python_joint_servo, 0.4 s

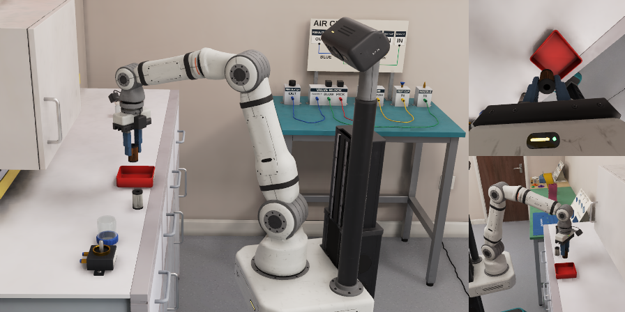R joints 41 12 94 0 74 -167, 432 -317 117, 0 1 -100, -80 -60 -1, 28. Torso joints 455. Camera 611 1516 825, -24 -90 -37, -97 25 3
arm.servo_j([0.709, 0.216, 1.639, 0.008, 1.288, -2.921])
arm.gripper.move(0.028)
torso.move(0.455)

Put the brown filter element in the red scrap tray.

arm.servo_j([0.766, 0.275, 1.626, 0.000, 1.236, -2.912])
arm.gripper.move(0.018)
